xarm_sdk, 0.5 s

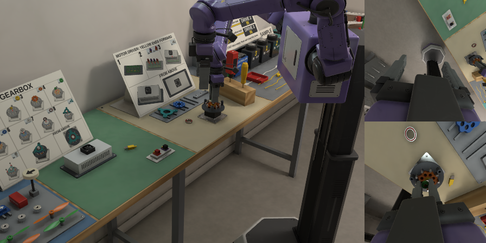R 381 -192 94, 0 0 -100, 23 -97 0, 19. L 480 250 374, 0 0 -100, 0 -100 0, 94. Base. Camera 607 1484 895, -5 -88 -48, -100 4 2
right.set_servo_cartesian([381.0, -192.1, 94.2, -179.9, 0.1, 13.4])
right.set_gripper_position(172)
left.set_servo_cartesian([480.1, 249.9, 373.9, -180.0, 0.0, 0.0])
left.set_gripper_position(850)
base.move(0.0, 0.0, 0.0)

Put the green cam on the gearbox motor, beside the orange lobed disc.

right.set_servo_cartesian([380.6, -194.2, 85.3, -180.0, 0.1, 15.2])
right.set_gripper_position(0)
left.set_servo_cartesian([480.4, 250.8, 373.6, -180.0, 0.0, 0.0])
